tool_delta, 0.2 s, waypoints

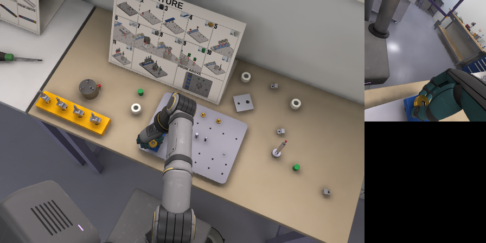R -83 1063 355, 7 100 -1, -98 7 -20, 20, tips 12 22 106, 17 54 104, 3 55 104. Base. Camera 1126, 1 93 38, 100 -1 0

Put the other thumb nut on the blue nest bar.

R499501501499501525485t501516496i500491497m501493497 B500500500
